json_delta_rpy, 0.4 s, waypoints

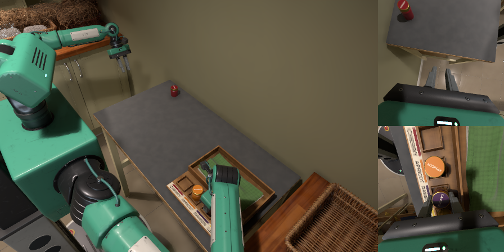R 388 -377 51, -1 13 -99, 100 0 -1, 41. L 558 479 128, -1 -43 -90, -100 2 0, 22. Base. Camera 40 -624 863, 48 52 -71, 76 -65 3

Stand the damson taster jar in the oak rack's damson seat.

{"right": {"position": {"x": 0.3, "y": -0.5, "z": -3.4}, "rotation": {"roll": 0.2, "pitch": 0.2, "yaw": -0.1}, "grip": 0.51}, "left": {"position": {"x": 0.5, "y": -0.6, "z": 0.2}}}
